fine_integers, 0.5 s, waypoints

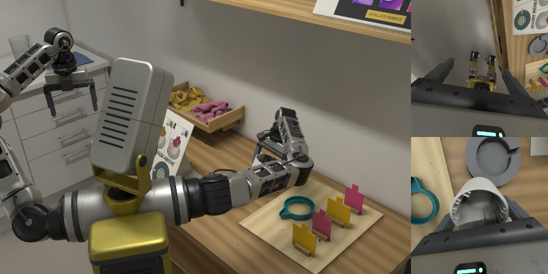R 450 -486 100, -2 33 -94, 82 55 18, 97. L 383 127 462, 0 0 -100, 0 -100 0, 110. Base. Camera -844 -74 1026, 85 -13 -50, -18 -98 -6
44984,-48555,9954,-13427,-26090,-4332,9727,38317,12670,46153,-31414,-29,-4,11000,0,0,0

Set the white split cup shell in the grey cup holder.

44950,-44130,13096,-9379,-28892,-3048,8720,38295,12706,46157,-31418,-28,-10,11000,0,-1,-2
